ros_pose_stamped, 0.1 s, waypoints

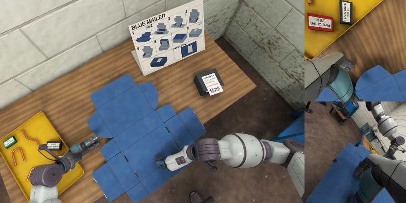R 473 -35 16, 34 3 -94, 8 99 6, 60, tips 21 18 153, 30 98 155, 5 99 154. L 734 219 90, 8 -96 -26, -16 -27 95, 119, tips 21 14 152, 30 -128 154, 5 -130 155. Base. Camera 483 57 978, 28 -18 -94, -56 -83 0
right_pose: {position: {x: 0.4734, y: -0.0353, z: 0.0160}, orientation: {x: 0.046, y: 0.984, z: 0.021, w: 0.171}}
right_gripper: {position: 0.0603}
right_thumb: {thumb_x: 0.0213, thumb_y: 0.0178, thumb_z: 0.1533}
right_index: {index_x: 0.0299, index_y: 0.0983, index_z: 0.1547}
right_middle: {middle_x: 0.0053, middle_y: 0.0987, middle_z: 0.1542}
left_pose: {position: {x: 0.7336, y: 0.2190, z: 0.0902}, orientation: {x: 0.792, y: -0.038, z: 0.081, w: 0.603}}
left_gripper: {position: 0.1190}
left_thumb: {thumb_x: 0.0214, thumb_y: 0.0138, thumb_z: 0.1517}
left_index: {index_x: 0.0298, index_y: -0.1283, index_z: 0.1540}
left_middle: {middle_x: 0.0055, middle_y: -0.1302, middle_z: 0.1546}
base: {forward: 0.0000, left: 0.0000, turn_left: 0.000}

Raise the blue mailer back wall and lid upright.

right_pose: {position: {x: 0.4743, y: -0.0365, z: 0.0144}, orientation: {x: 0.042, y: 0.984, z: 0.024, w: 0.169}}
right_gripper: {position: 0.0607}
right_thumb: {thumb_x: 0.0240, thumb_y: 0.0169, thumb_z: 0.1534}
right_index: {index_x: 0.0298, index_y: 0.0986, index_z: 0.1547}
left_pose: {position: {x: 0.7341, y: 0.2188, z: 0.0899}, orientation: {x: 0.793, y: -0.042, z: 0.083, w: 0.602}}
left_thumb: {thumb_x: 0.0215, thumb_y: 0.0140, thumb_z: 0.1522}
left_index: {index_x: 0.0298, index_y: -0.1302, index_z: 0.1537}
left_middle: {middle_x: 0.0055, middle_y: -0.1305, middle_z: 0.1550}
base: {forward: -0.0002, left: 0.0004, turn_left: 0.000}
